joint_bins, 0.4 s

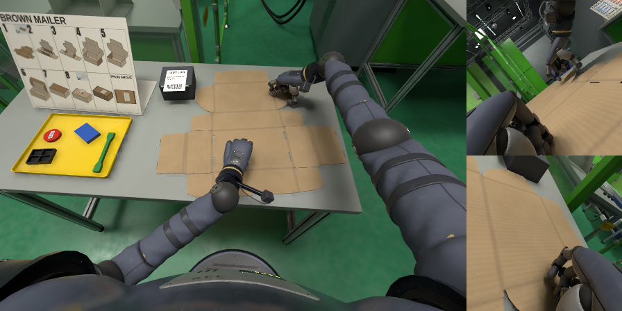R joints 63 9 -34 26 69 -59 -59, 731 -140 813, 4 6 -100, 59 81 7, 31, tips 16 15 108, 16 80 109, 6 43 74, -10 40 66, -21 39 59. L joints 3 12 -49 110 -45 -50 56, 483 -17 809, 58 -12 -80, -79 15 -60, 0, tips 21 -44 81, 17 -51 125, 6 -44 74, -10 -40 66, -22 -39 59. Torso joints 678. Camera 115 4 1375, 53 3 -85, 6 -100 0

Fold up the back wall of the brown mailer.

127 130 127 136 126 126 134 84 128 127 129 128 128 128 128 128 128 128 128 128 128 128 128 128 128 128 128 128 128 128 0 128 128 128 128 128 128 128 128 128 128 128 128 128 128 128 128
